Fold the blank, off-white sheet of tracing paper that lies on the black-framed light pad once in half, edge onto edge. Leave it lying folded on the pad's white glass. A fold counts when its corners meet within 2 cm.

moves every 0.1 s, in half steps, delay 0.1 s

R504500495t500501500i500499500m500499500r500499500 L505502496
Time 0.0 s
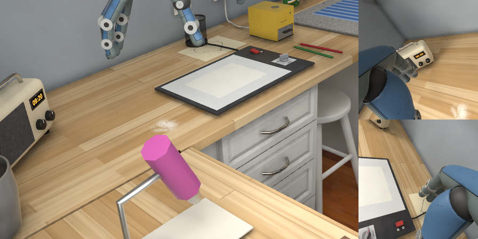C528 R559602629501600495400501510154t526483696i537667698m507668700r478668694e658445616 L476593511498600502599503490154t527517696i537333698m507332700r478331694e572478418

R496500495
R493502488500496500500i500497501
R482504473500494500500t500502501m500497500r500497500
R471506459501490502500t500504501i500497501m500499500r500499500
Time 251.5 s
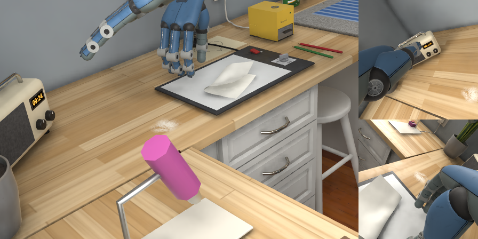C528 R493634583503600498455499411074t526525698i537625700m507625700r478626694e586488607 L484595491495600503599505487046t592335618i547271655m508256663r469269655e577473399

R504504499498504501500 L584522509500506503500i500497496
R506504501 L588524513500506503500
R506504501501504502500 L592528518498506501500
R506504501 L597532524498508501500
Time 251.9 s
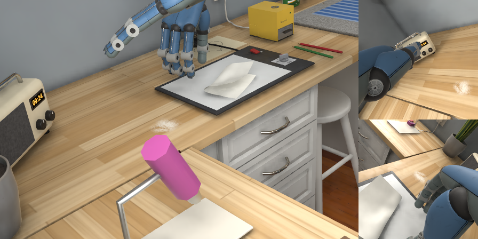C528 R493634583502600497453499412074t526525698i537625700m507625700r478626694e587489608 L498598493491600504598510484046t592335618i547270654m508256663r469269655e581469398

R507504500500504500500 L597534529498508501500
R506504501500504500500 L600536532498508501500
R506504501 L599536538498508501500e465532539
R507506502501504502500 L601540544498510501500e461536545
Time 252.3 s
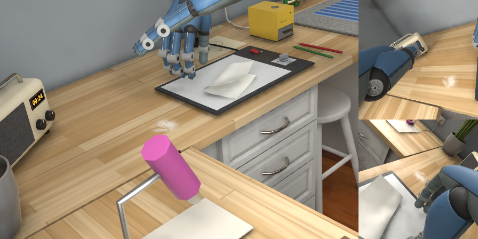C528 R494635583502600498452499412074t526525698i537625700m507625700r478626694e587488608 L511602498488599504597512480046t592335618i547270654m508256663r469269655e581468401

L600542549500510503500
R508504501501504502500 L598544553500510503500
R507504500500504500500 L596544557500510503500
R507506500500504500500 L593544560500510503500
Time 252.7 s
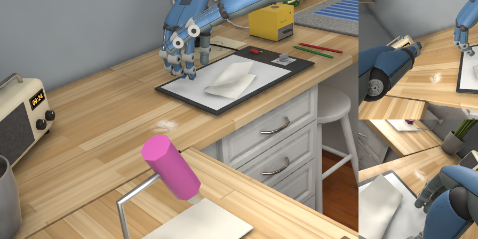C528 R495636583502600498450499413074t526525698i537625700m507625700r478626694e588488608 L527609506485599505596516475046t592335618i547270654m508256663r469269655e578470410

R506508501500504500500 L591546564500510503500
R506508501500504500500 L587550565500510503500e455554580
R506506501500504500500 L582550568501512504500
R507506500500504500500 L578552569501512504500
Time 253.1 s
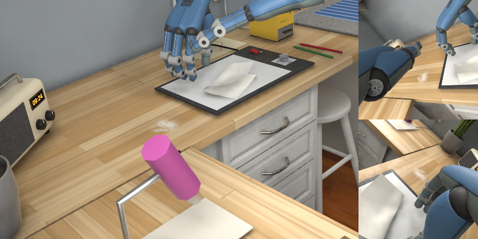C528 R495637583502600498449499414074t526525698i537625700m507625700r478626694e587488609 L538615515482598505594519471046t592335618i547270654m508256663r469269655e575473421

R507504500500504500500 L572552571501512504500
R508506501501504502500 L566554570501510504500
R508506501501504502500 L559554571501510504500
R507506500498504501500 L555554569501510504500
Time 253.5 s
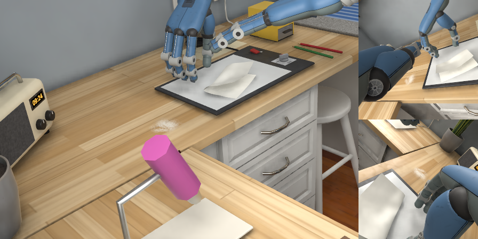C528 R496638583502600498447499415074t526525698i537625700m507625700r478626694e588488609 L548622526479598506591522466046t592335618i547270654m508256663r469269655e572479437

R506506501498504501500 L548552566504510505500e473572566
R506504501500504500500 L543552563502510506500e475570559
R507506502500504500500 L536552558504510505500
R507504500500504500500 L531550554502510506500
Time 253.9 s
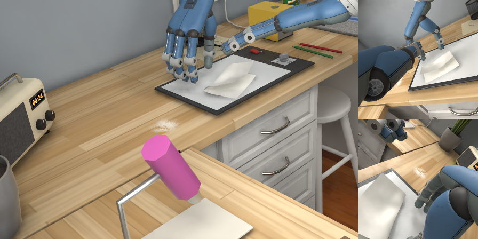C528 R496639583502600497445499416074t526525698i537625700m507625700r478626694e588488610 L556631538476597508588525461046t592335618i547270654m508256663r469269655e570490455

R507504500500504500500 L524550552502510506500e475574537
R507504500500504500500 L520548550502510506500e463588518
R506506501 L514548545502508506500e459592506
R506506501500504500500 L510546540502508503500e459594496
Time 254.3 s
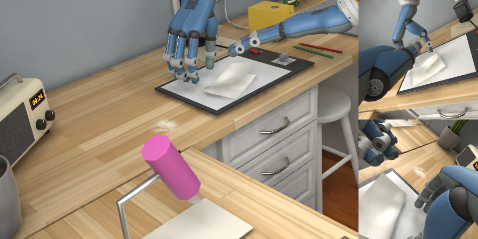C528 R497639583502600497444499417074t526525698i537625700m507625700r478626694e589488611 L558638545474596509586528457046t592335618i547270654m508256663r469269655e569497461

R506506501 L507544535504506505500e458592484
R506504501501504502500 L503540530504506505500e461588482
L501538524504506505500e466578478
R504502499 L499536521501506504500e471572482
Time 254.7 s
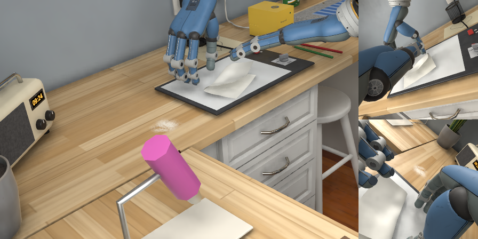C528 R498640584502600497443499418074t526525698i537625700m507625700r478626694e589488612 L559644551472595511583530454046t592335618i547270654m508256663r469269655e565509463

R504502499500502500500 L498532517501506504500e473568478
L495530514e471562469
R506504501500502500500 L493526510502504503500e475556471
R506504501500502500500 L493524508502504503500e479544473
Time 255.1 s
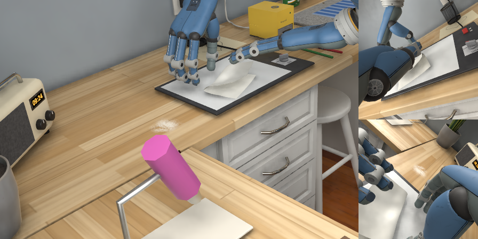C528 R498640583502600497442499419074t526525698i537625700m507625700r478626694e589488612 L558650554470595512581532451046t592335618i547270654m508256663r469269655e561520463

L496518508
hold
hold
hold
